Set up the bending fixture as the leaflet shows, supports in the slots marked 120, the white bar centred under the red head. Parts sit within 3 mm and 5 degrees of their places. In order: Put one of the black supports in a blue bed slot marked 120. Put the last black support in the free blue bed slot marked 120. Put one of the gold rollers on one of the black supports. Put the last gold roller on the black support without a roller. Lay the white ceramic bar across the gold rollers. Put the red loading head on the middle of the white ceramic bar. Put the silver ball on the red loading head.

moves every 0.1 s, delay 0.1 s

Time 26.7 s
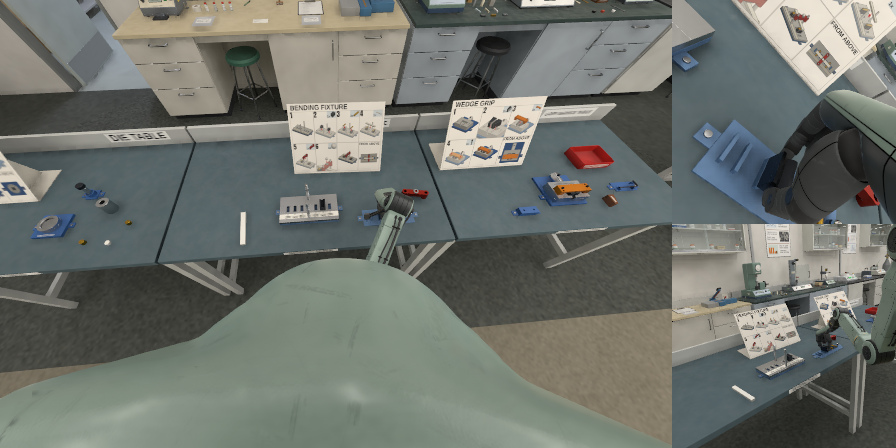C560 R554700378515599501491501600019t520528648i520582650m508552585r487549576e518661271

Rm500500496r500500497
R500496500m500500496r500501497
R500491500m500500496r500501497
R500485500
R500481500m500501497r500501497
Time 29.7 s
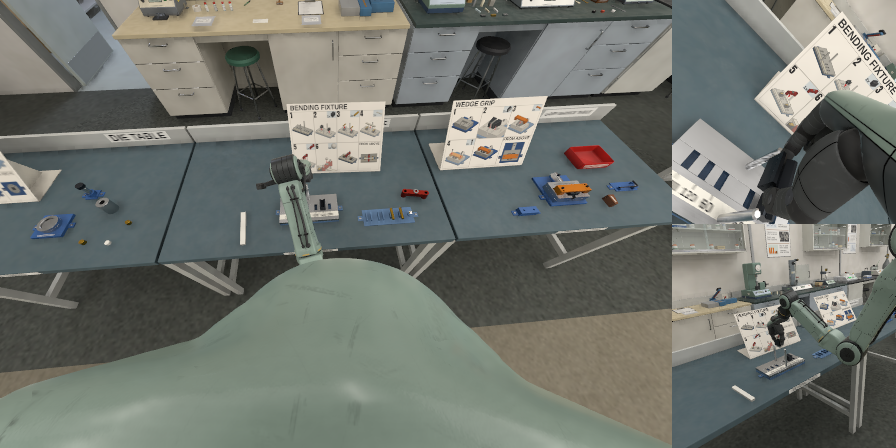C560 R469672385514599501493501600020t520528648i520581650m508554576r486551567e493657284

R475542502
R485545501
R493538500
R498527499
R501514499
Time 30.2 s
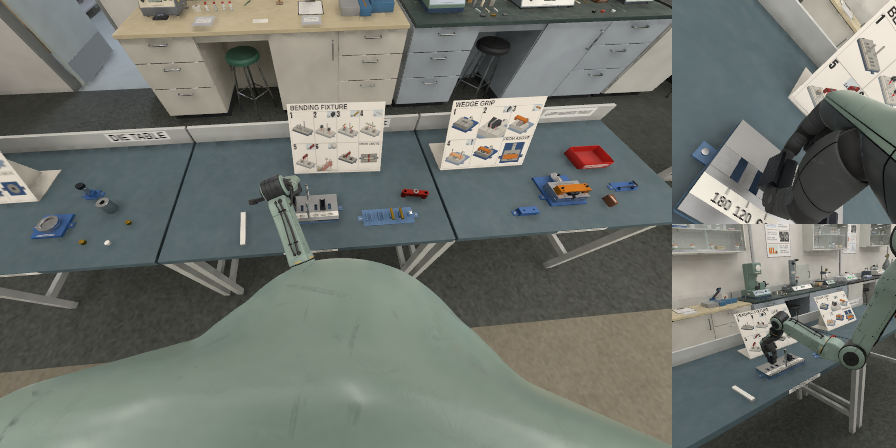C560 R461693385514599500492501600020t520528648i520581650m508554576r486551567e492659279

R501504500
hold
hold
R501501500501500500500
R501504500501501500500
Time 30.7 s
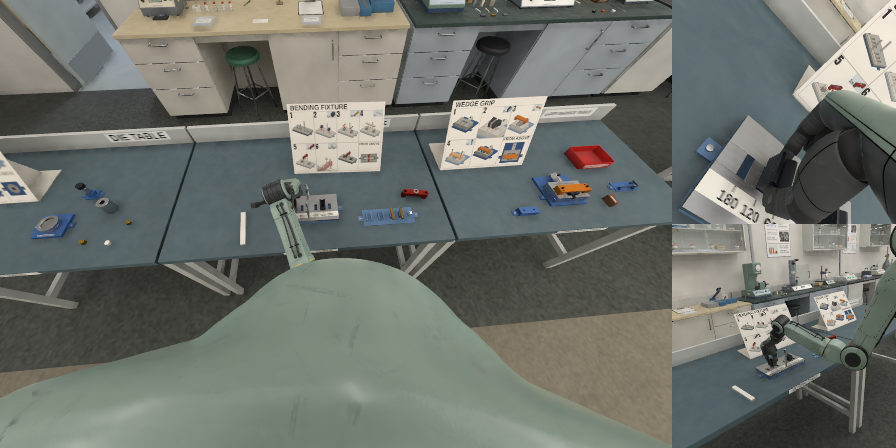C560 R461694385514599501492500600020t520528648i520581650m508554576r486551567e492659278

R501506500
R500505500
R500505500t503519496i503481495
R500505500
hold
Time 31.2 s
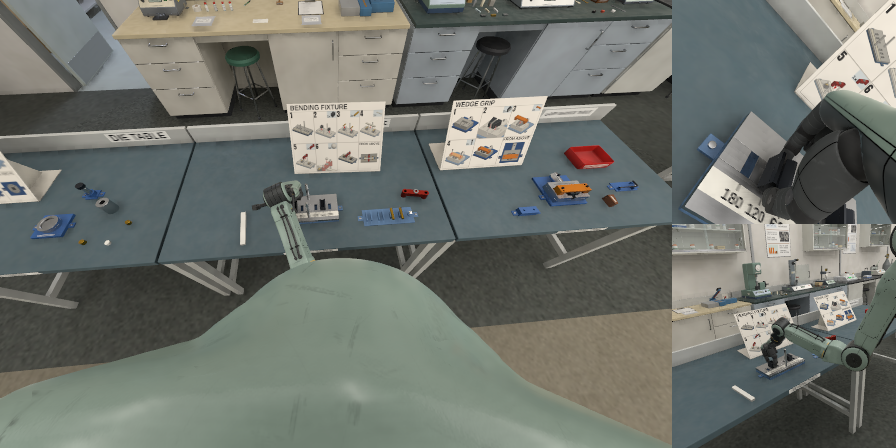C560 R461698386514599502493499600021t520528649i520581650m508554576r486551567e492659277

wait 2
Rt501510498i501491498
Rt500501500i500500501
Rt500499500i500501500
R501500500
Rt500499500i500500499
R500498500i500501500
R500486499t500495500i499505500m500500501r500500501
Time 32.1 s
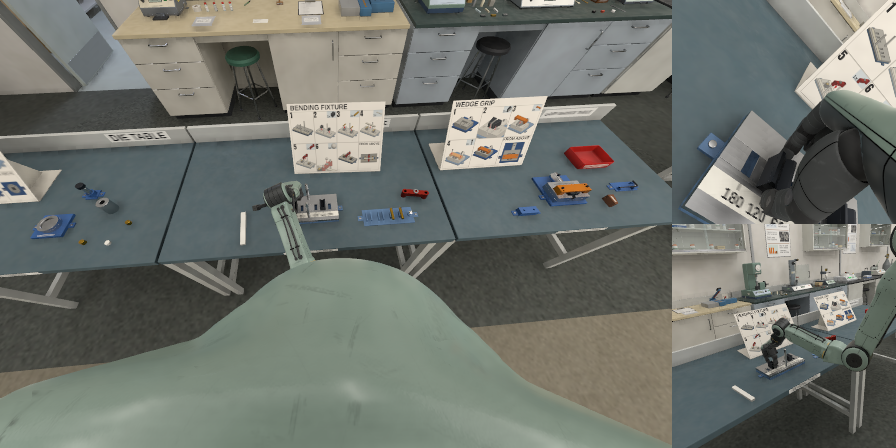C560 R461698386514599502493499600024t520525649i520583650m508554576r486551567e493659277

R501472500t500493500i500511500m500499506r500498506
R504460500t500490500i500512500m500498509
R509453499499500501500t499490500i500511500m500498509r500499506
R520453499499500502500t499491500i499508500m500500507r500499506
R531458499t500495500i500505500r500499506
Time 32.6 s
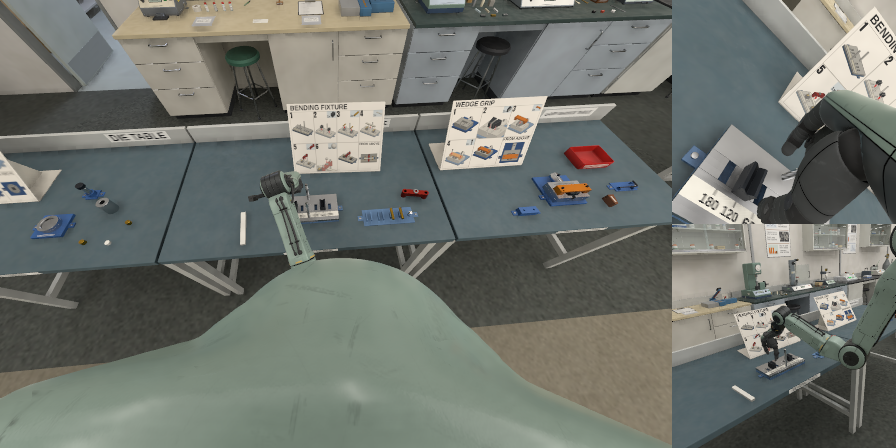C560 R466676385512599502493499600044t519513649i520599650m508552587r486549575e493658282

R541468498499500501500t500498500
R549478497499499502500m500500501
R553488497r500500501
R554495497500500501500
R554502497499500501500
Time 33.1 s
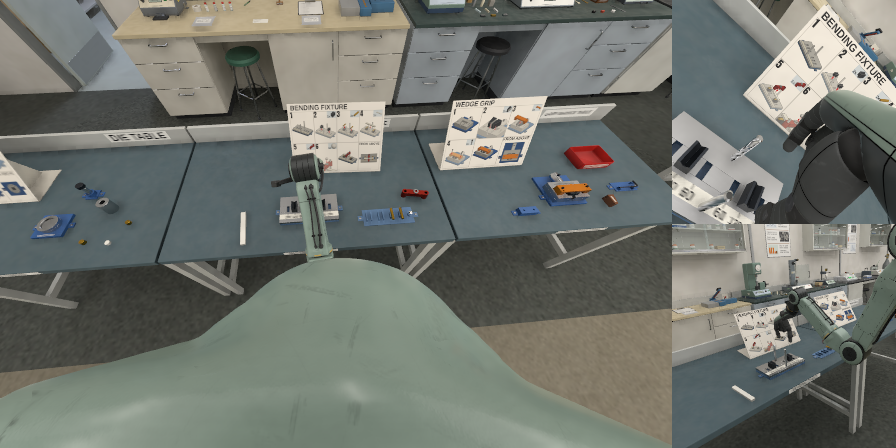C560 R492665383509600502492499600047t519510649i520601650m508553589r487548580e502658283

R554506497499500501500
R553509497500501502500
R553512497
R552514497500500501500
R551516496499500501500
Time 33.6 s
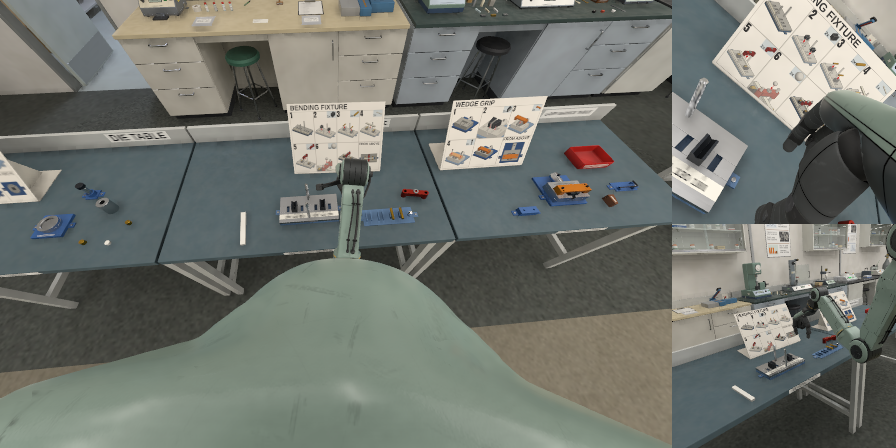C560 R519670382505600501492499600047t519510649i520601650m508553589r487548580e512659280

R551518497499500501500
R550519497500500501500
R549521497500500501500
R549523497500500501500
R547524497500500501500
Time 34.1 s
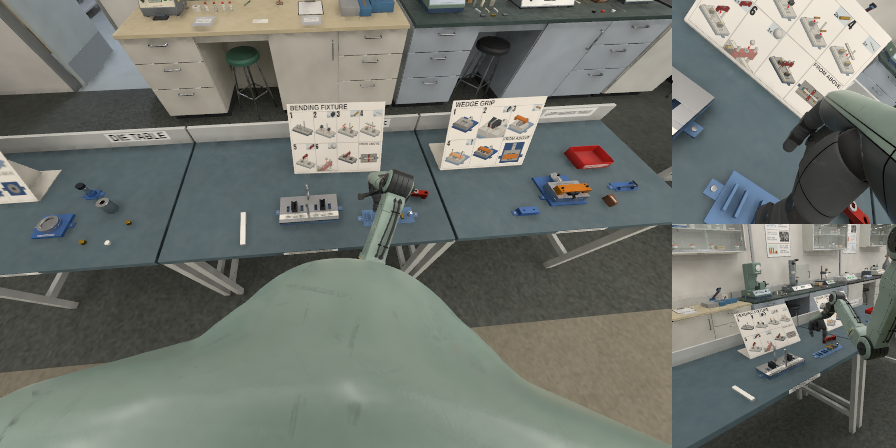C560 R547681380502600500492500600047t519511649i520601650m508553589r487548580e522658279

R544525497500500501500
R533524498
R521520499
R510511499
hold
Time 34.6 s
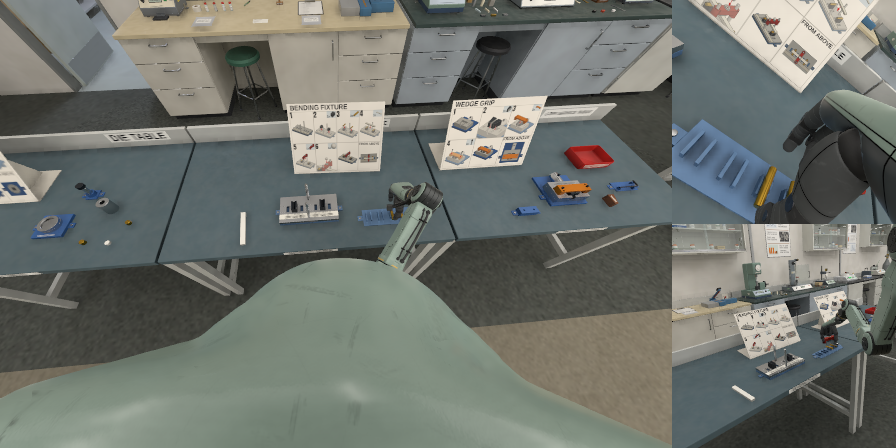C560 R566694378500600500491500600047t519511649i520601650m508553589r487548580e527657279

hold
hold
R500510501500501501500t500502500i500499500
R500519502t500505500i500496500
R499520501
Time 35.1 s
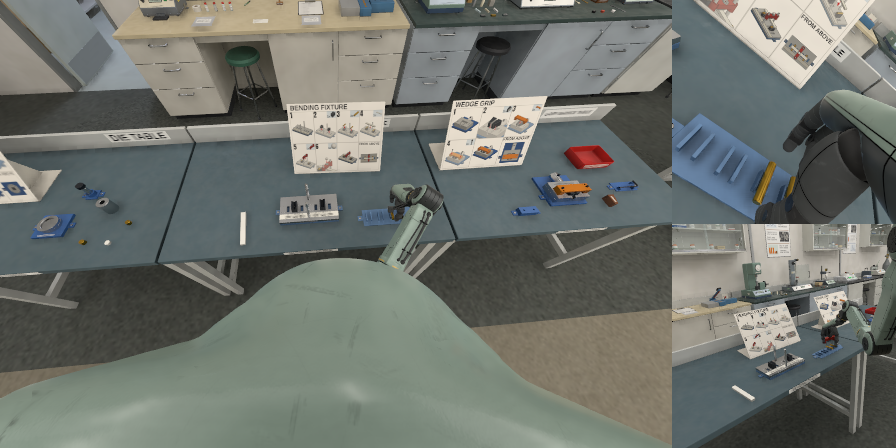C560 R566697379499600500492500600046t519511649i520601650m508553589r487548580e527657279

R499516500t500505500i500496500
R500509500t500504500i500496500
Rt500504500i500496500
Rt500504500i500495500
Rt500504500i500495500
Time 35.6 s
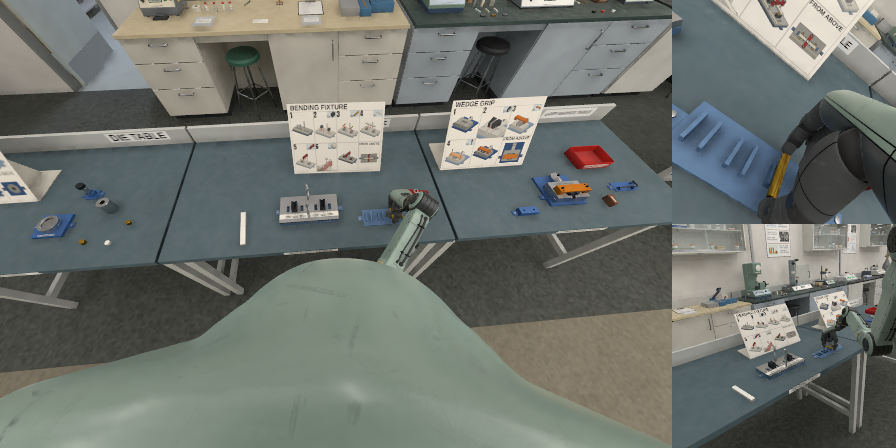C560 R565702379500600500492500600035t519519649i520593650m508553589r487548580e527658278

Rt500504500i500494500
Rt500502499i500497499
Rt501507499i501493499m500500498r500500497
Rt501512498i501488498m500500496r500500496
Rt501513498
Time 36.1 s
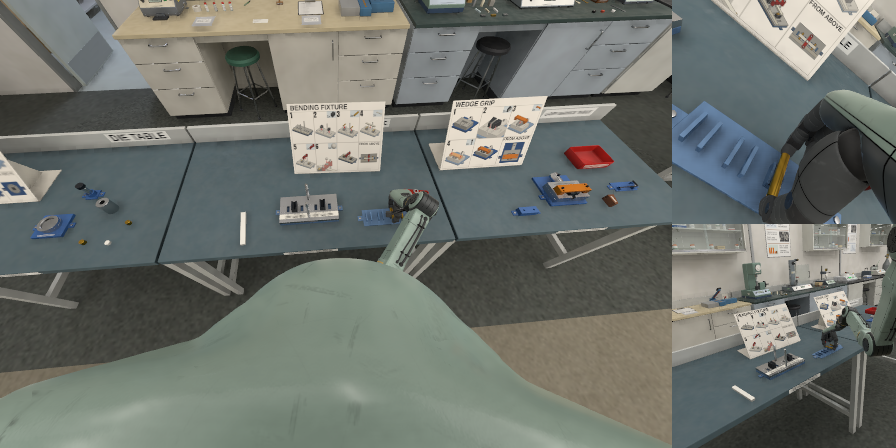C560 R565702379500600500492500600032t520520648i520590650m508553586r487548577e527658278

Rt500514498i501487498m500500496r500500497
Rm500500496r500500497
R500499500m500500496r500500497
R500494500m500500496r500501497
R500488500m500500496r500501497
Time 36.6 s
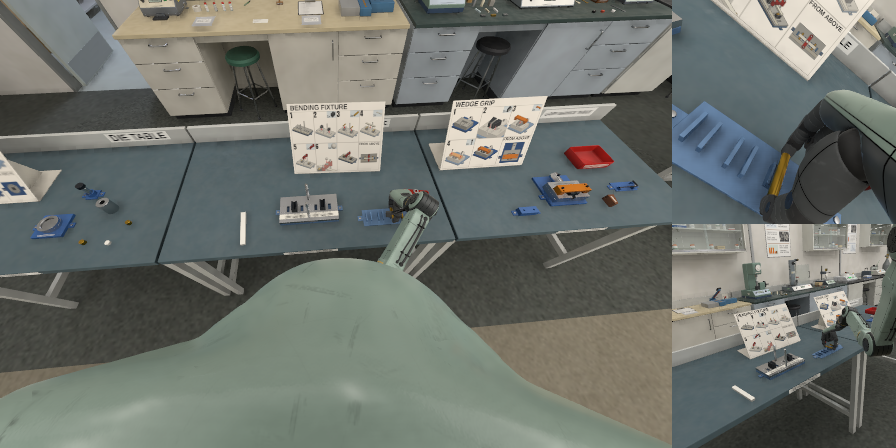C560 R565701379500600500492500600032t519521648i519590650m508553580r487549572e527658278

R500484500
R500482499m500501497r500501497
R500488500
hold
Rm500501499r500502498
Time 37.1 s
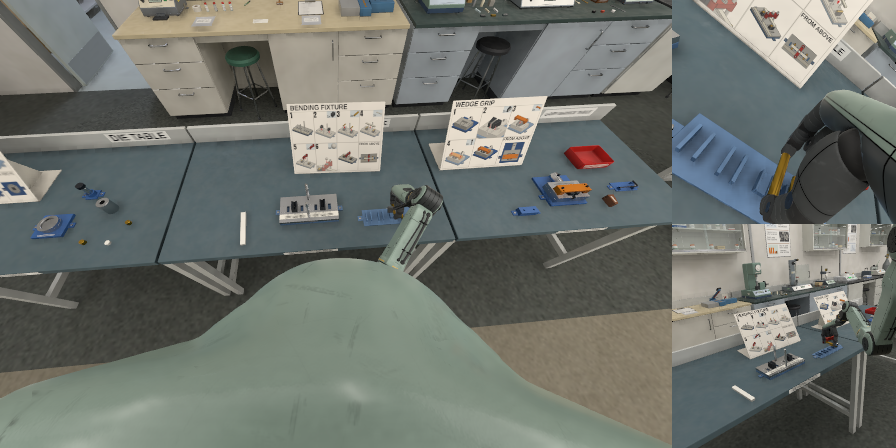C560 R565695379500600500492500600032t519521648i519590650m508554576r486550569e527657279

hold
R498498500
R489493501
R478489502
R465488504
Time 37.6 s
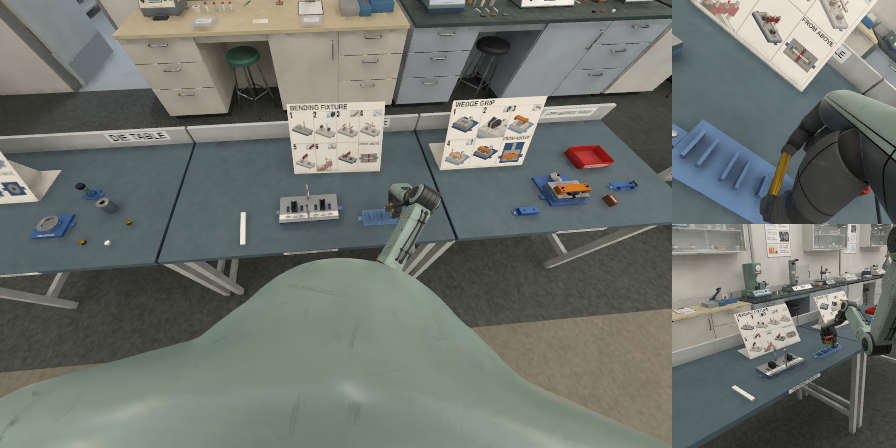C560 R560692379500600500492500600033t519521648i519590650m508555576r486552567e525658278

R455489505
R450491506
R450492506
R450494505
R450495506
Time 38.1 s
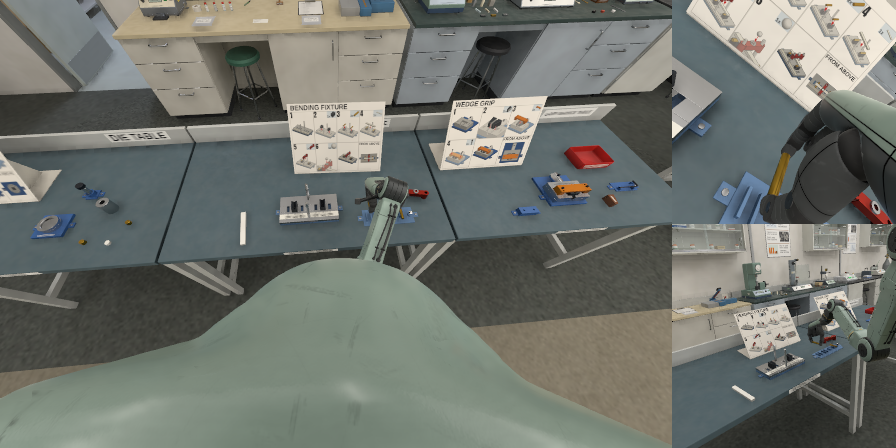C560 R534687383500600500492500600033t519521648i519590650m508555576r486552567e516660276

R450497506
R450497506
R450499505
R450500505
R451503506
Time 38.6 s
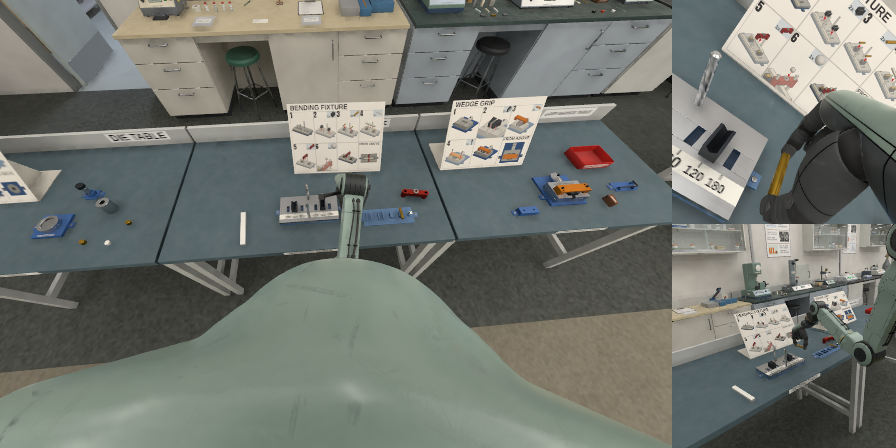C560 R505686386500600500493500600033t519521648i519590650m508555576r486552567e508660276

R455506506
R469510504500500500500
R483512501
R494508500
hold
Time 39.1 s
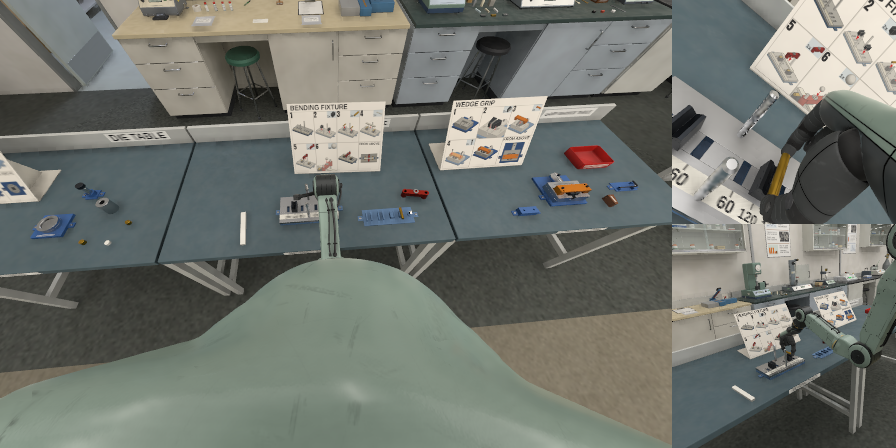C560 R491691388501600499493501600033t519521648i519590650m508555576r486552567e503660277

hold
hold
R500503500
R500507500501501501500
R500508500
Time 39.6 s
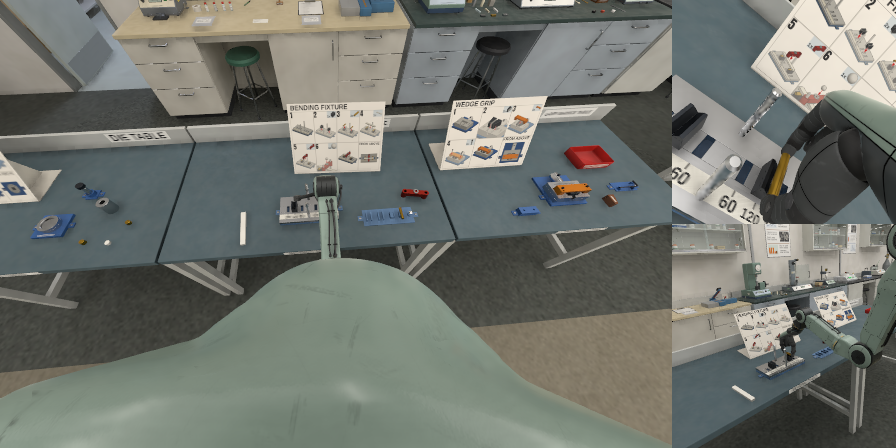C560 R491693388499600500493500600033t519521648i519590650m508555576r486552567e504661276

R500506500500500500500
R500503500
R500501500
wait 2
Rt501507499i501493499
R500500500t500501500i500500501
Rt500499500i500501500
hold
Rt500499500i500500499
R500498500t500499500i500501500
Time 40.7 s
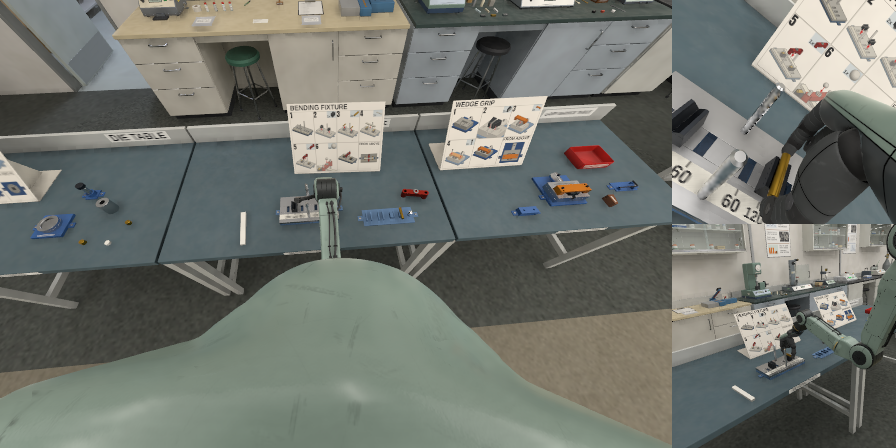C560 R491694388500600500493500600036t519519648i519592650m508555576r486552567e504661275

R500489500t500495500i500505500m500500501r500500501
R503480500t500492500i500509500m500499506r500498505
R515482499500500499500t501493500m500499507r500498506
R530488497500500498500m500500507r500499506
R542493496500500498500m500500507r500499506
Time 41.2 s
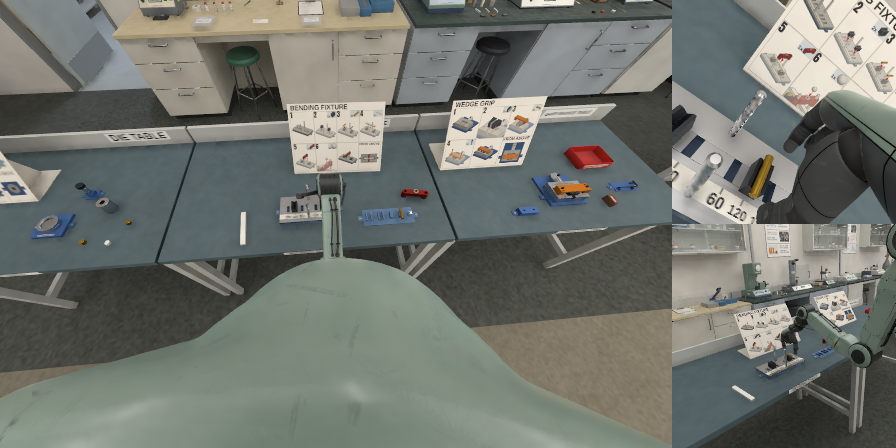C560 R498687387501600501493499600047t519511648i519601650m508554583r487550573e505660277

R550496495500500498500m500499506r500499506
R553498495500500498500r500498505
R553499495500500497500
R553500495500499497500m499500501
R553501495500500497500
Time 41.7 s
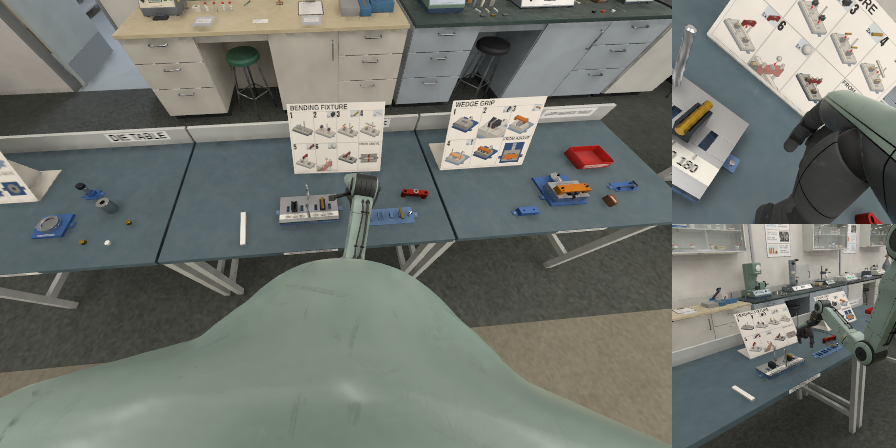C560 R527686384505600501492499600048t519511648i519602650m508553589r487548580e513660276

R554502495500500497500m500500501
R553504495500500497500
R553504495500500497500
R553505495500500496500
R552508495
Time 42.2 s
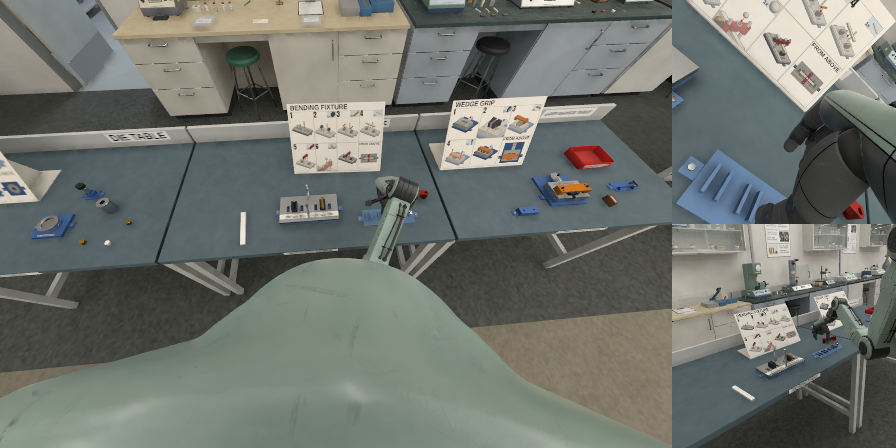C560 R557688381510599501492500600048t519511648i519602650m508553590r487548580e522658278

R549510495500500497500
R538513496500500497500
R525513498
R512508498
hold
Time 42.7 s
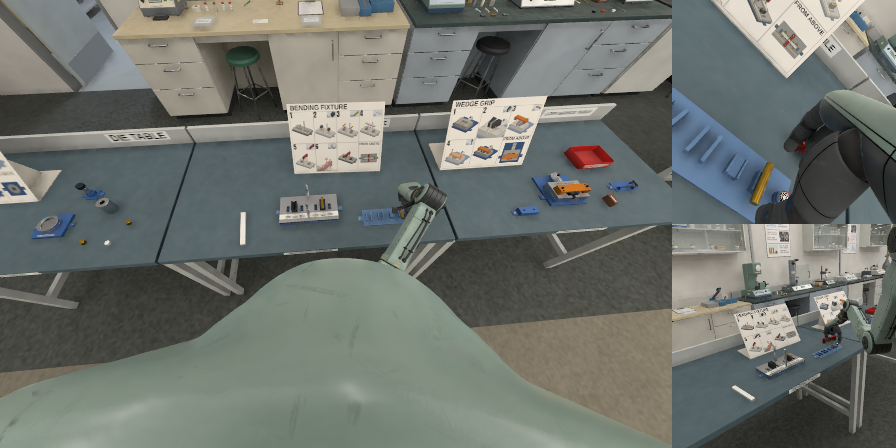C560 R575694379513599501492500600048t519511648i519602650m508553590r487548580e529657280

R499500500500500499500
hold
R499501500t500503500i500498500
R499509500500501499500t500506500i500494500
R499518501t500506500
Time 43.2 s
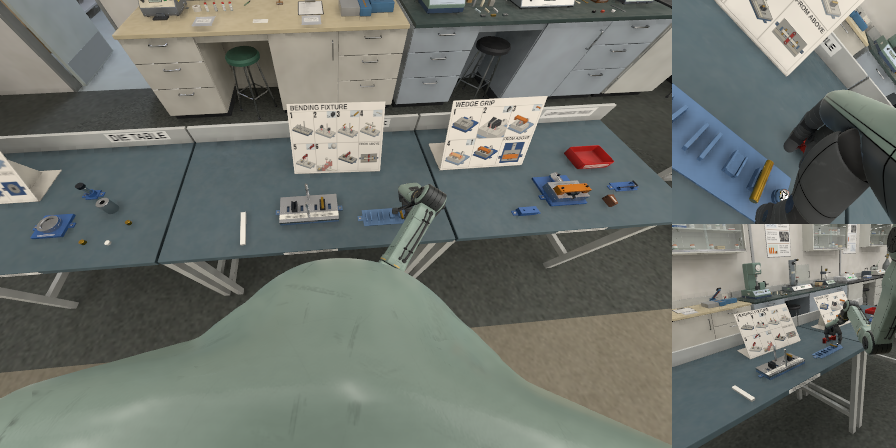C560 R575695379514599501492500600044t519513648i519599650m508553590r487548580e528657279

R500520501t500505500i501495500
R500516500t500504500i501495500
R500509500t500504500i500495500
Rt500504500i500495500
Rt500499500i500496500
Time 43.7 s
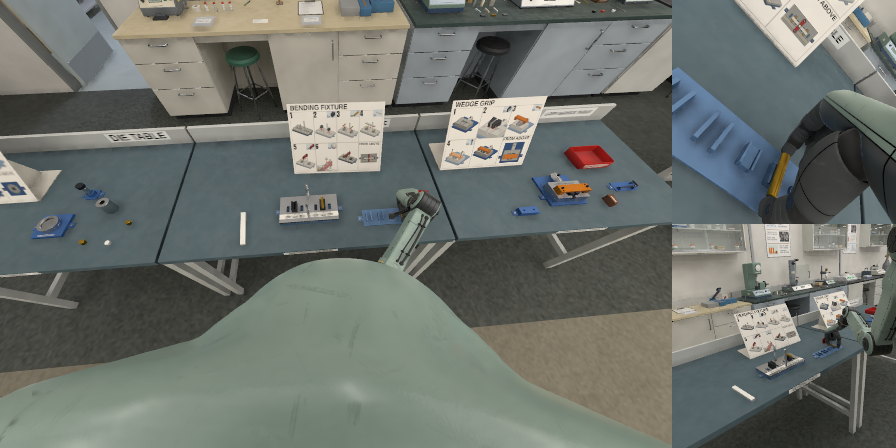C560 R575702380514599501492500600034t519519648i519592650m508553590r487548580e527657278

Rt500502500i500497500m500500499
Rt501508499i501493499m500500497r500501497
Rt501514499i501490499m500499496r500500496
Ri501489499m500500496
Rt500514498i501487498m500500496r500500497
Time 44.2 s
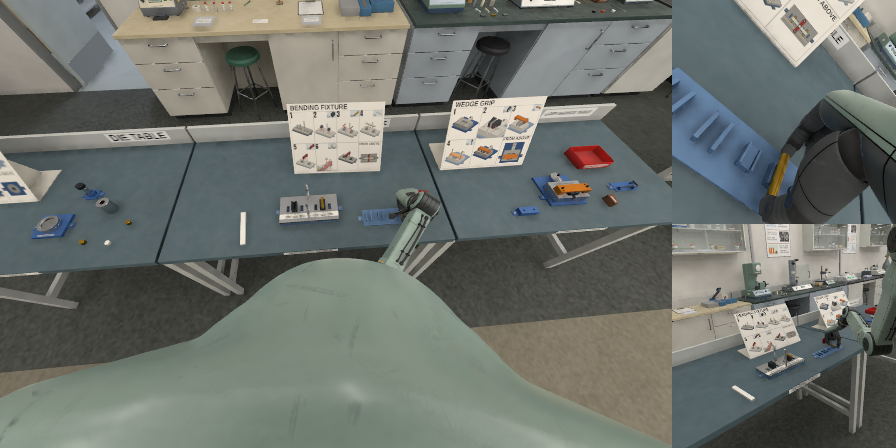C560 R575702380514599501492500600032t520521649i519591650m508552585r487548576e527657278

R500499500i502486498m500500496r500500497
R500495500m500500496r500500497
R500489500m500500496r500501497
R500483500m500500496r500501497
R500481500
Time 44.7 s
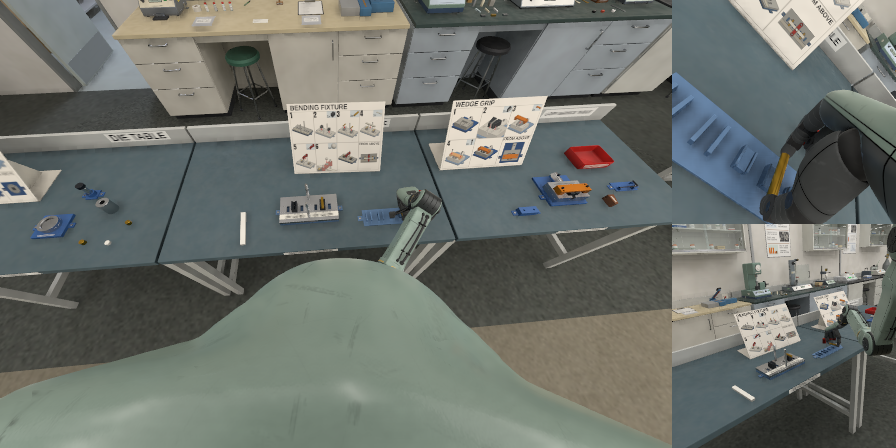C560 R575698380515599501492500600032t519521648i520591650m508552579r487549571e528657279

R500488500m500501497r500501497
hold
hold
R490491500t501513499m500501499r500502499
R478482501
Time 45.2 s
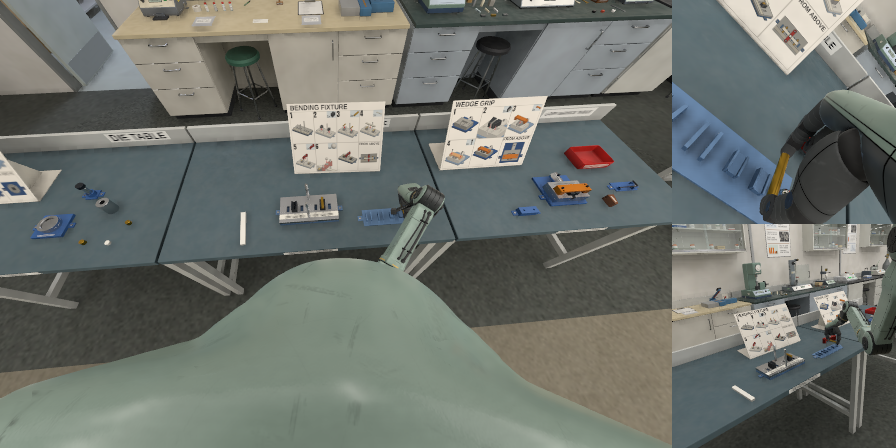C560 R572692380515599501493500600033t519521649i520590650m508554576r486551568e527657279

R467478501
R460476502
R455477502
R454479502
R454479503
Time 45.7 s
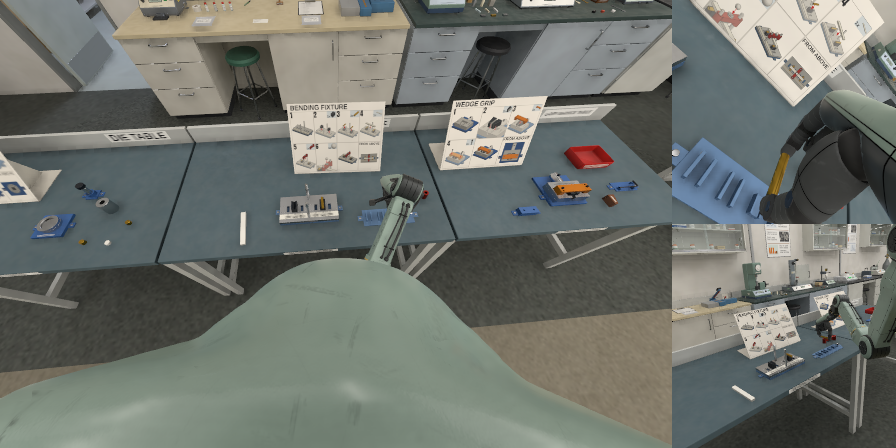C560 R551681381515599502493500600033t519521649i520590650m508554576r486552568e519659278

R453480503
R453482502
R453483502
R452484502
R451486502
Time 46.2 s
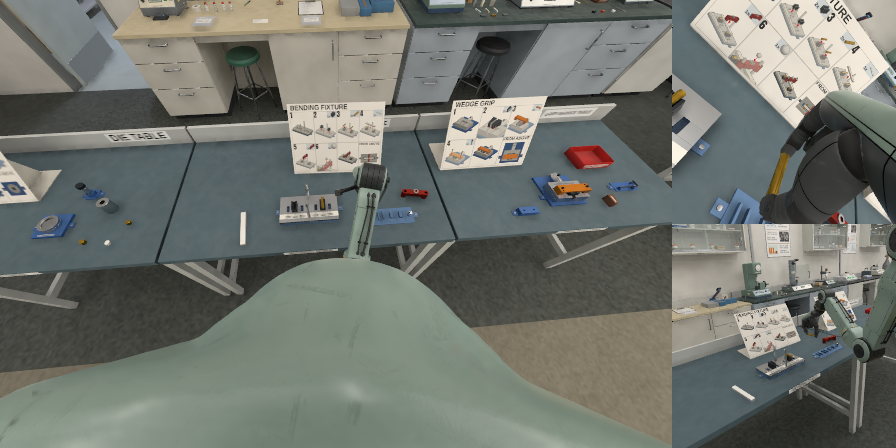C560 R525670382515599501493500600033t519521649i520590650m508554576r486552568e511659280

R451487503
R451488503
R451491502500500501500t502513498
R450493503
R450497503
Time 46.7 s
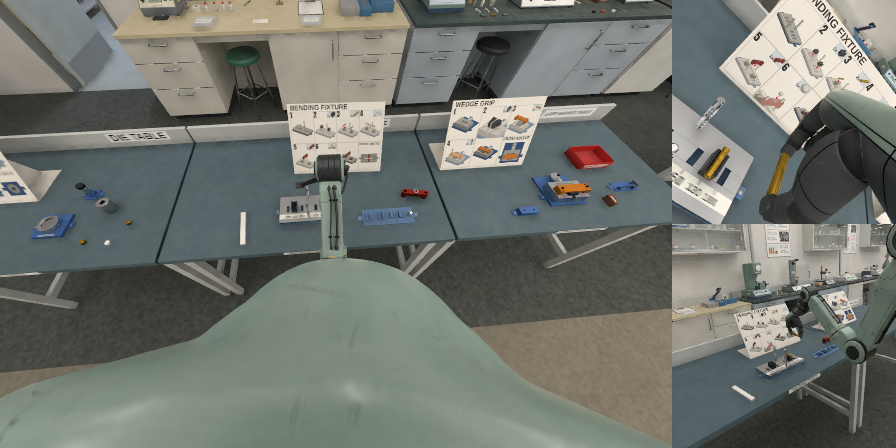C560 R497665384515599502493499600033t520521649i520590650m508554576r486552568e502658284

R450501502
R450506502
R452512502
R457521502
R462530502
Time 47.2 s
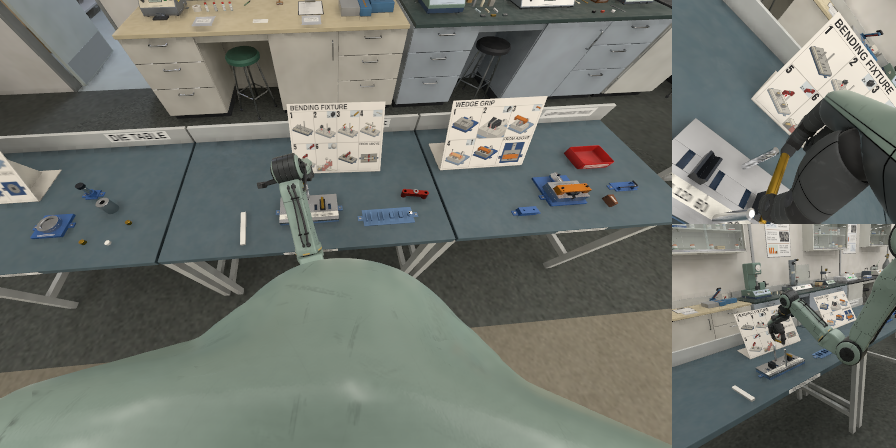C560 R468672385515599501493500600033t520521649i520590650m508554576r486552568e493657285

R472538501
R482543500
R492537500501500501500
R498527500
R500515500
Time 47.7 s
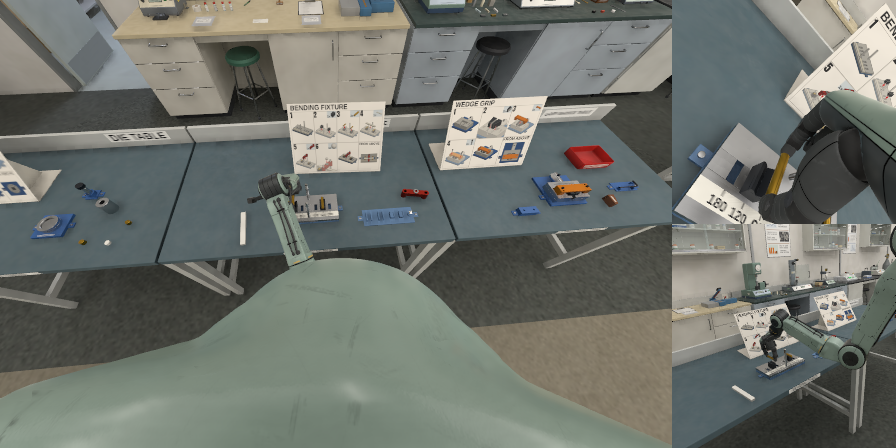C560 R461691385514599501493500600033t520521649i520590650m508554576r486552568e491658279

hold
hold
hold
hold
R501503499500499500500
R501506499500498501500
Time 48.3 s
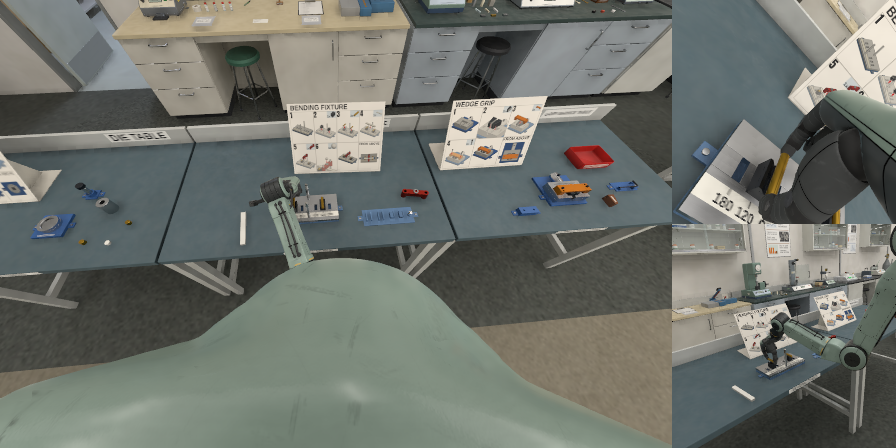C560 R461692385514599502492499600033t520521649i520590650m508554576r486552568e492659279

R501507500
R501506500
hold
R501502500
hold
hold
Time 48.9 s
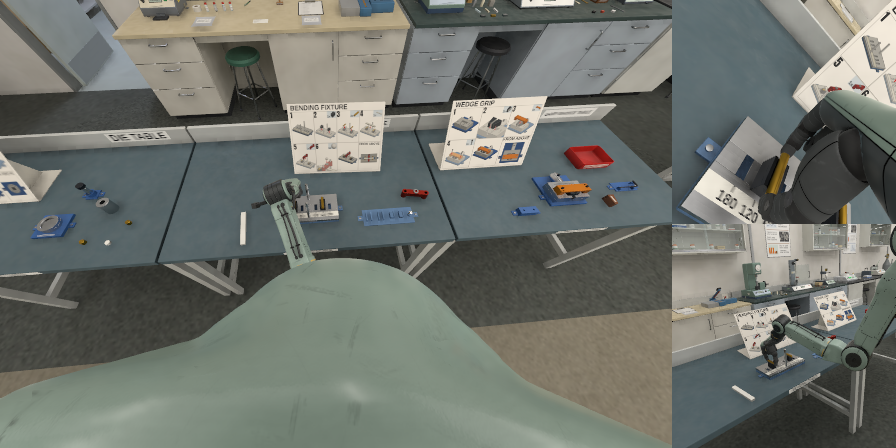C560 R461694386513599502491499600033t521521649i520590650m508554576r486552568e492659278

Rt499513498i501487498r500500499
Rt499508499i501493500m500500501
Rt499494502i500509502m500499504r500499502
Rt499480501i500521501m500498508r500498506
Rt500472500i500532498m500499510r500497509
Rt500477498m500499509r500498509
Rt500485497i500513497m500500506r500499506
